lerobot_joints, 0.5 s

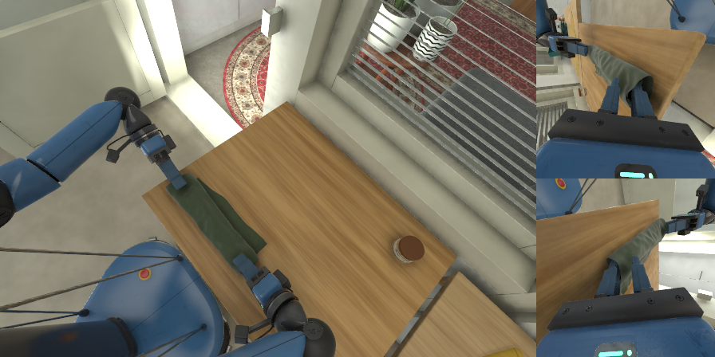R joints 21 -9 96 55 -106 -14, 355 -134 34, 0 84 -54, 0 54 84, 24. L joints 20 -10 97 55 -105 -14, 353 129 36, 0 -84 -54, 0 54 -84, 24. Torso joints 688. Base. Camera 293 -200 679, 35 27 -90, 76 -65 9
{"right_j1.pos": 20.9, "right_j2.pos": -9.1, "right_j3.pos": 96.3, "right_j4.pos": 54.6, "right_j5.pos": -106.0, "right_j6.pos": -14.0, "right_grip.pos": 25, "left_j1.pos": 20.3, "left_j2.pos": -9.8, "left_j3.pos": 97.2, "left_j4.pos": 55.1, "left_j5.pos": -105.4, "left_j6.pos": -13.5, "left_grip.pos": 25, "t1.pos": 687.8, "forward.pos": 0.0, "left.pos": 0.0, "turn_left.pos": 0.0}

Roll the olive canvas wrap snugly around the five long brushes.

{"right_j1.pos": 21.6, "right_j2.pos": -8.8, "right_j3.pos": 95.8, "right_j4.pos": 54.4, "right_j5.pos": -106.4, "right_j6.pos": -14.6, "right_grip.pos": 8, "left_j1.pos": 21.1, "left_j2.pos": -9.7, "left_j3.pos": 96.7, "left_j4.pos": 54.8, "left_j5.pos": -105.8, "left_j6.pos": -14.3, "left_grip.pos": 8, "t1.pos": 687.7, "forward.pos": 0.0, "left.pos": 0.0, "turn_left.pos": 0.0}
